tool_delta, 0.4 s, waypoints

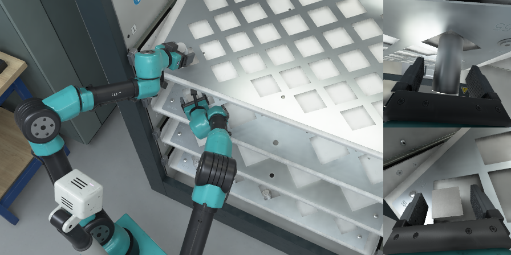R -117 1424 1047, -21 29 94, 94 -19 27, 80. L -136 1136 1039, 50 52 69, -79 -4 61, 79. Camera 2435, -7 84 53, 100 9 0

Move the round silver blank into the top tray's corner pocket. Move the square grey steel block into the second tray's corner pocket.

R492500429500500500499 L522501427500500500501
